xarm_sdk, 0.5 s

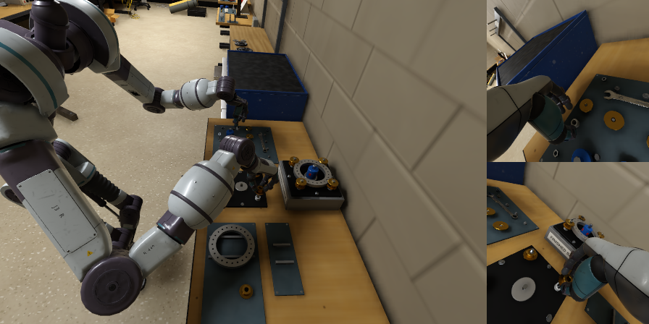R 697 -96 882, -1 0 -100, 95 31 0, 16, tips 22 40 153, 34 76 154, 9 79 154. L 636 398 860, 0 -1 -100, -50 -87 0, 39, tips 22 -29 153, 33 -87 155, 9 -88 155. Base. Camera 548 -707 1554, 9 74 -66, 100 -5 8
right.set_servo_cartesian([696.5, -95.9, 882.5, -179.7, -0.2, 107.8])
right.set_gripper_position(117)
right.move_thumb(21.5, 40.4, 152.8)
right.move_index(34.2, 75.6, 154.2)
right.move_middle(9.2, 78.8, 154.2)
left.set_servo_cartesian([635.7, 398.4, 860.0, 179.8, -0.3, -30.1])
left.set_gripper_position(275)
left.move_thumb(21.7, -28.6, 152.9)
left.move_index(33.4, -87.2, 154.6)
left.move_middle(8.5, -87.9, 154.6)
base.move(0.0, 0.0, 0.0)

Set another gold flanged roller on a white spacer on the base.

right.set_servo_cartesian([693.6, -96.2, 866.7, -180.5, -0.1, 107.8])
right.set_gripper_position(13)
right.move_thumb(22.5, 50.6, 150.0)
right.move_index(33.2, 70.8, 152.6)
right.move_middle(8.9, 73.5, 152.2)
left.set_servo_cartesian([635.4, 397.4, 830.5, 179.8, -0.3, -30.1])
left.set_gripper_position(277)
left.move_thumb(21.5, -27.8, 153.0)
left.move_index(34.0, -87.2, 154.1)
left.move_middle(8.5, -87.8, 154.2)
